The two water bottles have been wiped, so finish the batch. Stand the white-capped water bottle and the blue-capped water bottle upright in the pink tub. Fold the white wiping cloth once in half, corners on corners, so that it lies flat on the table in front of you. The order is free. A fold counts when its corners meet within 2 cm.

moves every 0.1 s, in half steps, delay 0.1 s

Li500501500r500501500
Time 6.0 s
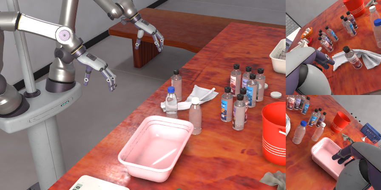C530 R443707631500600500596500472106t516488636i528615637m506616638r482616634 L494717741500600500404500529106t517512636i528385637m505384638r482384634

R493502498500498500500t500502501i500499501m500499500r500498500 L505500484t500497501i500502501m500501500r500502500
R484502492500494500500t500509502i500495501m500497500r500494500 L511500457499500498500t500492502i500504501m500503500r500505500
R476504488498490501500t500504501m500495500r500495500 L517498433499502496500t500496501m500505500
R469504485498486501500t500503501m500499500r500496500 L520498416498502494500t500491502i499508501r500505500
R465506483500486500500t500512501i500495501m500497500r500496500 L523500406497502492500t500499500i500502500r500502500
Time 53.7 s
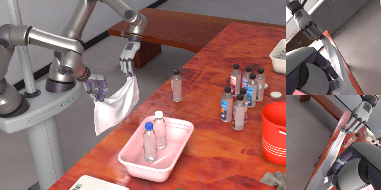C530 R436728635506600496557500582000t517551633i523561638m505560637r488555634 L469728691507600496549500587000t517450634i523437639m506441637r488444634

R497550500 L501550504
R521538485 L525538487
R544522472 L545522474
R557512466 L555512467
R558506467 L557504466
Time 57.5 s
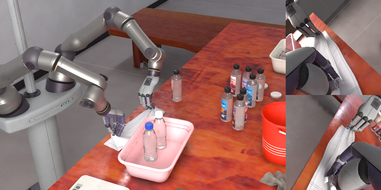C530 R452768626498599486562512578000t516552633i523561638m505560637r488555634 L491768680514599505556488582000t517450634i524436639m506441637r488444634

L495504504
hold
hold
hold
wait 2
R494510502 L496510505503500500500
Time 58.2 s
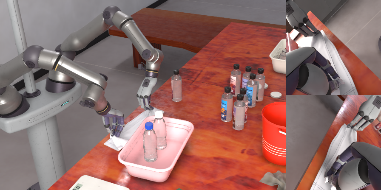C530 R451769627497599484562514578000t516552633i523561638m506560637r488555634 L490769680515599506556486582000t517450634i524436639m506441637r488444634

R488522504 L493520510
R487526502502500499500 L493526510498500501500
R490524503503500498500 L494524509494500502500
R494522502506498495500 L496524505492500506500
R497518502508498494500 L497520502492500506500
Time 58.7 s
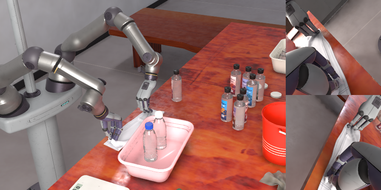C530 R448774628499599486561512578000t516552633i523561638m505560637r488555634 L488774683514599504556489582000t517450634i524436639m506441637r488444634

R498512501506500498500 L498512501495500504500
R498512501503500500500 L498512501
hold
Ri498478490
R498512501502500499500 L497512500500502503500
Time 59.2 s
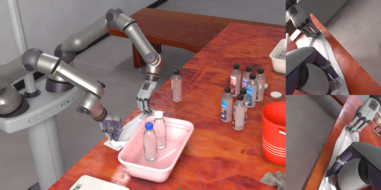C530 R449775628501599489561508579000t516551633i523560638m505560637r488555634 L488775683512599501556493582000t517450634i523437639m506441637r488444634

R497512500510500493500 L498514501490502507500
R496514498517498490500t505527486 L500514503486502511500t504471485i498524489
R497514500512498493500t503519491i499484493m500492496r500502500 L500512503489502508500t503479490i498519492m500507496r500499500
R498512501t501503499i500495498m500498499r499506500 L498512501t500496499i499508497m500501499r500495500
Rt500489503i500503500m500504500r499508500 Lt499509502i500500499m500495500r499492500
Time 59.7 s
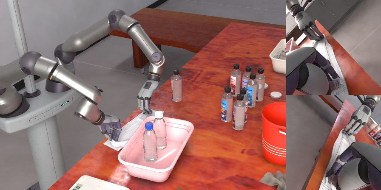C530 R448775628507600498561497579000t516551634i523560638m506560638r488556634 L488775683506600492558503582000t517451634i523437639m505441637r488444634

R498512501t500487503i500505500r499507500 Lt499511503i500499499m500495500r499492500
Rt501487503m500504501 Lt499511502m500495500
Rt501489502i501506501r500502500 Lt500509502m500498500
Rt501490502i501506501 Lt500508502
Rt501487502i501509502m500504500r500503500 L502508503t500511502i501494501m500497501r500497500
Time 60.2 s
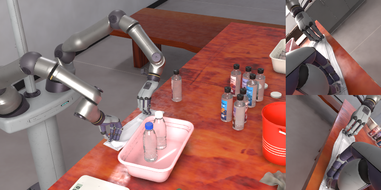C530 R448775628507600498561497579004t516542636i523561637m505564638r487565634 L488776682505600492558504582006t516459636i523437637m506435637r487435634

R496510498498500501500t501487502i501510502 L504508505502500499500t501512501i501493501
R495510496497500502500t501485502i501511502m500506500r500503500 L505510506503500498500t501513501i501493501m500497500r500497500
R495510496t500485502i501512502m500506500r500503500 L503508508t501515501i501490501m500496500r500496500
R495510496t500485502i501512502m500506500r500504500 L504508509t501514502i501490502m500496500
R494512495t500486501i501513501m500506500r500504500 L504510509503500500500t500512501i501488501m500494500r500495500
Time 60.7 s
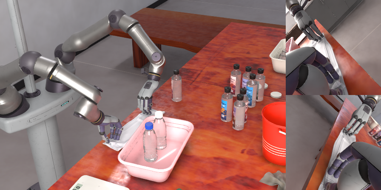C530 R448775627507600497561498579019t517533636i524568637m506571638r487569634 L489776684506600493558502582023t517470636i524431637m505431638r487430634

R494512495t500484501i501515501m500503500r500505500 L506510508t500511501i501489501r500496500
R494512495t500483501i501515501 L504510509t500512500i501487500m500495500r499494500
R495510496i501513502 L504510509i501488501
Rt500502500i500504501r500497500 Li501490501
R497510500t501514498i500496500m500497499 Lt500501500m500501500r500501500
